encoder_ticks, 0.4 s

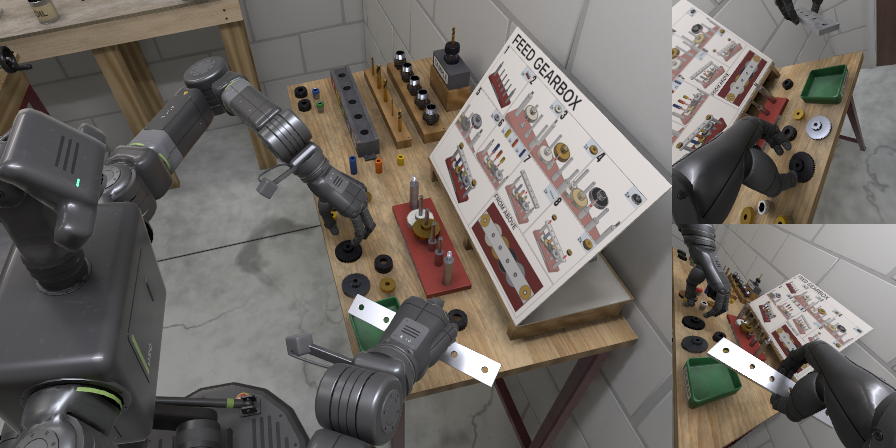R joints 106 59 -82 118 -96 43 -162, 508 -107 138, 25 28 -93, 62 69 37, 26, tips 15 25 124, 23 66 126, 7 67 124, -10 43 56, -22 42 51. L joints 104 64 -83 128 79 -66 34, 439 172 61, 0 0 -100, -82 57 1, 31, tips 15 -24 125, 24 -69 125, 6 -70 125, -9 -40 66, -21 -39 59. Torso joints 186. Base. Camera 404 -448 782, 2 67 -74, 98 -14 -10
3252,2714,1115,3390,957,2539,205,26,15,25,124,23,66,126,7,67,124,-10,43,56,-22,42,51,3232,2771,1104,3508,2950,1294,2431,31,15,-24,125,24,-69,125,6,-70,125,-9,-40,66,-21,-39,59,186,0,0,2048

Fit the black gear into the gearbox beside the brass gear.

3252,2714,1115,3390,958,2540,205,11,17,50,116,21,52,122,6,56,120,-10,43,56,-21,42,51,3221,2773,1099,3511,2937,1303,2433,31,15,-23,125,24,-69,125,6,-70,125,-10,-40,66,-21,-39,60,186,0,0,2048
